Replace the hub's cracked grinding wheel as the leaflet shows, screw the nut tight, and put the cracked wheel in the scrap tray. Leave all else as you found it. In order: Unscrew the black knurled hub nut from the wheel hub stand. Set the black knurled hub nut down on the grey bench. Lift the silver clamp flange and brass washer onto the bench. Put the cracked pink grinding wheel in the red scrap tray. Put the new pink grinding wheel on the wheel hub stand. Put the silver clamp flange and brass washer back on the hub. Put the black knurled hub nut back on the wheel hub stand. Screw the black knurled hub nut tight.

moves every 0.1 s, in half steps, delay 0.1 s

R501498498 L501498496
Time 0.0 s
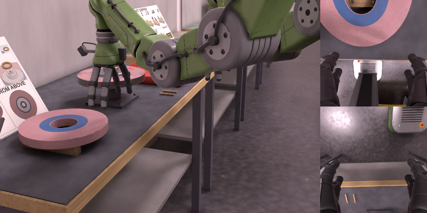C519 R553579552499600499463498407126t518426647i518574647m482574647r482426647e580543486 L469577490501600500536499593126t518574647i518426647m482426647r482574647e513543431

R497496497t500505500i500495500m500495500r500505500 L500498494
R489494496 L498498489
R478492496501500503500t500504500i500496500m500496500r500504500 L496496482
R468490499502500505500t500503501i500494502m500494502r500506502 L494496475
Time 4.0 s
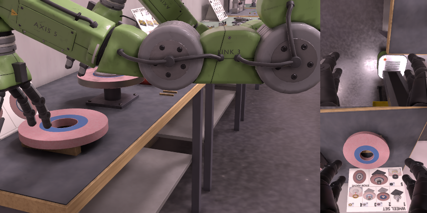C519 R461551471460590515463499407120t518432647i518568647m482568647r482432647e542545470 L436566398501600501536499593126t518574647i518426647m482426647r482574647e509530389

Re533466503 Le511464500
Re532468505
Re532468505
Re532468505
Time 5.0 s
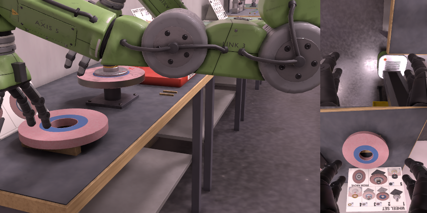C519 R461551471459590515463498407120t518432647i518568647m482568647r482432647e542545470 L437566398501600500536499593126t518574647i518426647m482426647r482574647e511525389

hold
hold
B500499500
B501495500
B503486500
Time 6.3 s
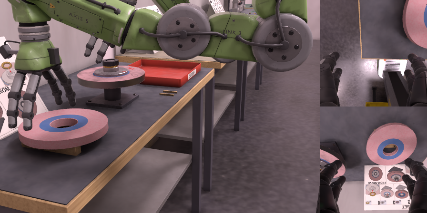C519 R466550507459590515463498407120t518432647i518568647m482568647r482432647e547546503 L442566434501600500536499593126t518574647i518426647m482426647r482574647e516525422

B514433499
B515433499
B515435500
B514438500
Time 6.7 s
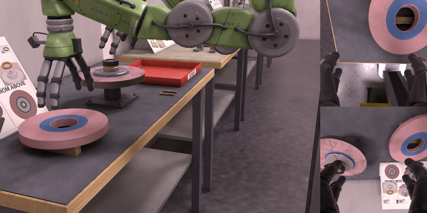C519 R472550537459590515463498407120t518432647i518568647m482568647r482432647e552546532 L447565464501600500537500593126t518574647i518426647m482426647r482574647e521525451

B513442500
B511448500
B510454500
B508462500
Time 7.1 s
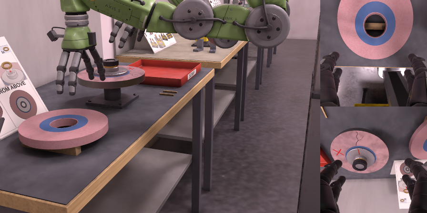C519 R475551562459590515463498407120t518432647i518568647m482568647r482432647e556546558 L451566489501600500536500593126t518574647i518426647m482426647r482574647e525525477

B507470500
B505480500
L500500494502500501500 B503489500
hold
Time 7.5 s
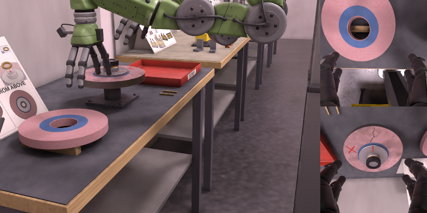C519 R477551575459590514463498407120t518432647i518568647m482568647r482432647e559545572 L453565502501600500537500593126t518574647i518426647m482426647r482574647e528525491

hold
hold
hold
hold
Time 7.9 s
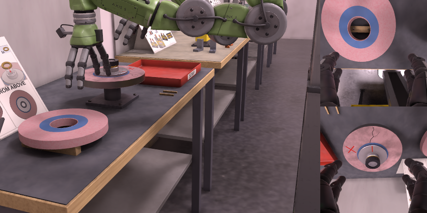C519 R477550573459590515463499407120t518432647i518568647m482568647r482432647e559546572 L453566500500600501536499593126t518574647i518426647m482426647r482574647e528526491

L502498505
hold
hold
hold
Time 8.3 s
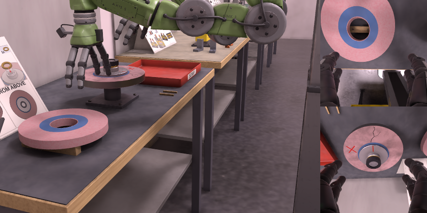C519 R477550574459590515463498407120t518432647i518568647m482568647r482432647e559546572 L453566501501600501537499593126t518574647i518426647m482426647r482574647e527526491

R500498500500504500500t500503500i500498500m500498500r500502500
R499500502498508499500t500509500i500493500m500493500r500507500
R496500505496512499500t500512500i500489500m500489500r500511500
R494500506494516498500t500509500i500489500m500489500r500511500e491488501
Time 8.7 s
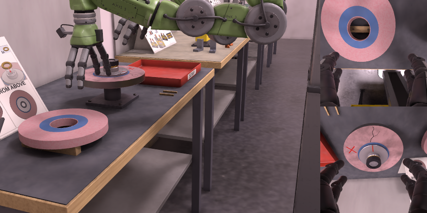C519 R476551574460590516458498409104t518440647i518561647m482561647r482439647e557545572 L453566500500600501536499593126t518574647i518426647m482426647r482574647e527526491

R492502505494520500500t500506500i500489500m500489500r500511500
R489502507492526499500t500504500i500489500m500489500r500511500
R487502508492530497500t500505500i500490500m500490500r500510500
R482502508491532497500t500506500i500496500m500496500r500504500
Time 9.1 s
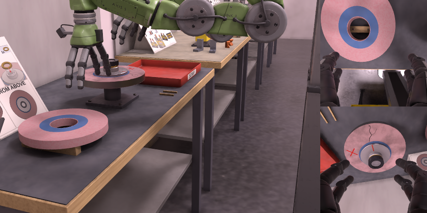C519 R474551575464592517444494417086t518447647i518549647m482549647r482451647e555543572 L453566500500600501537499593126t518574647i518426647m482426647r482574647e528525491

R482504508490534498500t500508500i500497500m500497500r500503500
R484502509490536498500t500501500i500494500m500494500r500506500
R484502509491534497500t500510500i500477497m500477497r500523497
R484502509490534498500t500501500i500499500m500499500r500501500
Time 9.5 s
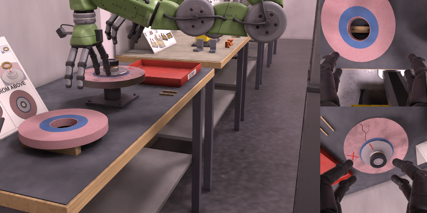C519 R469552577471594519425490435073t518453647i518542647m482542647r482458647e549539572 L453566500500600501536499593126t518574647i518426647m482426647r482574647e528525491

R484504509490534498500t500501499i500506500m500506500r500494500
R484504509490534498500t500498500
R484502509490534498500i500505500m500505500r500495500
R484502509490534498500
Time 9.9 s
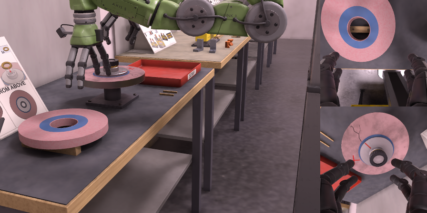C519 R465554579479596519409488461071t518456647i518543646m482543646r482457646e542533573 L453566500500600501536499593126t518574647i518426647m482426647r482574647e528525491

R484502509491534497500
R484504509489534496500
R484504509490534498500
R485506512490534498500
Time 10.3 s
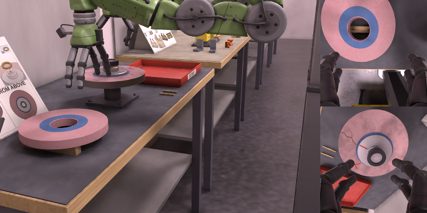C519 R460555580487598516402489486072t518456647i518544647m482544647r482456647e537529575 L453566500500600501536499593126t518574647i518426647m482426647r482574647e528525491

R488510509490534498500
R491514507490534498500
R494516506490534498500
R499516504490534498500
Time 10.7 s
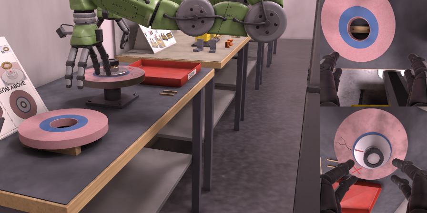C519 R457558582493599511401491513072t518456647i518544647m482544647r482456647e532527577 L453566500500600501536499593126t518574647i518426647m482426647r482574647e528525491

R501518503490534498500
R503518503490534498500
R503516503490532498500
R504514501492528499500
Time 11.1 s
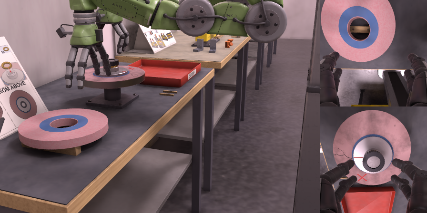C519 R457563582497600505408495539072t518456647i518544647m482544647r482456647e531529579 L453566500500600501536499593126t518574647i518426647m482426647r482574647e528525491

R504512501494522498500
R504510501494518498500
R506506502496512501500
R506502502497508501500
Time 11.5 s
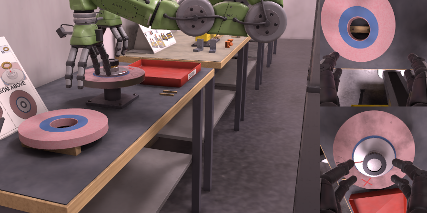C519 R457565582499600502414498550072t518456647i518544647m482544647r482456647e530529580 L453566500500600501536499593126t518574647i518426647m482426647r482574647e528525491

R506500502498506499500
R504498501
hold
hold
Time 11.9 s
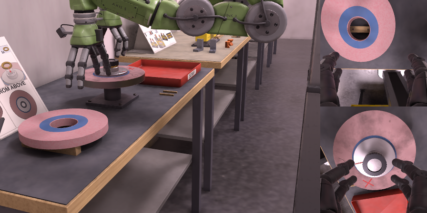C519 R457566582499600501416499554072t518456647i518544647m482544647r482456647e530530581 L453566500501600501536499593126t518574647i518426647m482426647r482574647e528525491

hold
hold
R506498500
R508496501
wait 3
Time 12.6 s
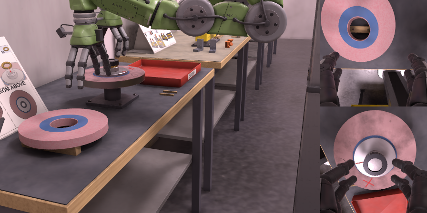C519 R457565582499600501415499553072t518456647i518544647m482544647r482456647e530530580 L453566500501600501536499593126t518574647i518426647m482426647r482574647e528525491

R504504501t500505500i500495500m500495500r500505500
R503510499
R503516499t500501500i500499500m500499500r500501500
R504518501t500506499i500491499m500491499r500509499e504506501
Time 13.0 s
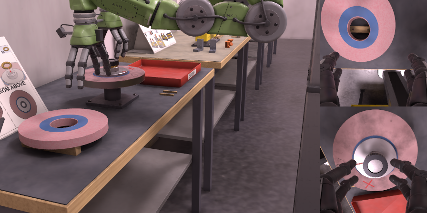C519 R457567582499600501415499553064t518460647i518540647m482540647r482460647e530531580 L453566500501600501536499593126t518574647i518426647m482426647r482574647e528525491

R504522501t500501500i500499500m500499500r500501500
R504522501
R504518501
R504512501
